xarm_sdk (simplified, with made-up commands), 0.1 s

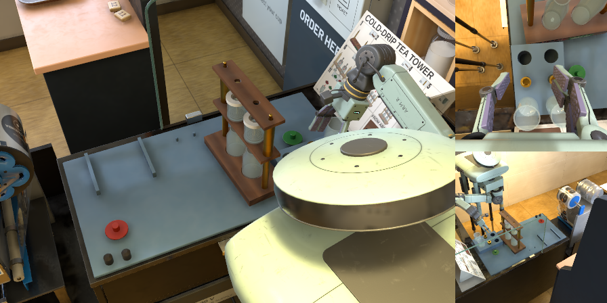R 503 -307 174, 9 36 -93, 97 -22 0, 72. Base. Camera -127 382 1111, 57 -35 -74, -53 -85 0
arm.set_servo_cartesian([503.0, -306.8, 174.4, 179.8, -21.5, 77.1])
arm.set_gripper_position(512)
base.move(0.0, 0.0, 0.0)

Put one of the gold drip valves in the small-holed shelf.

arm.set_servo_cartesian([488.3, -320.9, 133.8, 179.8, -21.5, 85.8])
base.move(0.0, -0.1, 0.0)
